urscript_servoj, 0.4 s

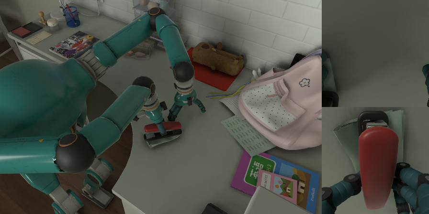R joints 143 11 -83 83 94 -73 -39, 400 248 53, 16 20 -97, -79 61 0, 16, tips 0 -16 144, 12 15 145, -12 19 146. L joints -15 111 49 120 -83 78 100, 432 380 23, 10 6 -99, 54 84 10, 126, tips 0 75 145, 12 -74 147, -12 -75 146. Torso joints 269. Camera 754 -259 829, -40 56 -73, 82 57 -1
servoj([2.4952, 0.1917, -1.4504, 1.4439, 1.6467, -1.2775, -0.6750]) # right
rq_move(223) # right
set_thumb([0.000, -0.016, 0.144]) # right
set_index([0.012, 0.015, 0.145]) # right
set_middle([-0.012, 0.019, 0.146]) # right
servoj([-0.2559, 1.9288, 0.8549, 2.0991, -1.4538, 1.3682, 1.7412]) # left
rq_move(0) # left
set_thumb([0.000, 0.075, 0.145]) # left
set_index([0.012, -0.074, 0.147]) # left
set_middle([-0.012, -0.075, 0.146]) # left
set_torso([0.269])

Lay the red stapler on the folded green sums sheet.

servoj([2.4807, 0.1911, -1.4563, 1.4489, 1.6349, -1.2675, -0.6891]) # right
rq_move(254) # right
set_thumb([0.000, 0.001, 0.136]) # right
set_index([0.012, -0.001, 0.138]) # right
set_middle([-0.012, 0.000, 0.139]) # right
servoj([-0.2588, 1.9318, 0.8511, 2.1061, -1.4680, 1.3644, 1.7506]) # left
rq_move(1) # left
set_index([0.012, -0.073, 0.147]) # left
set_middle([-0.012, -0.073, 0.147]) # left
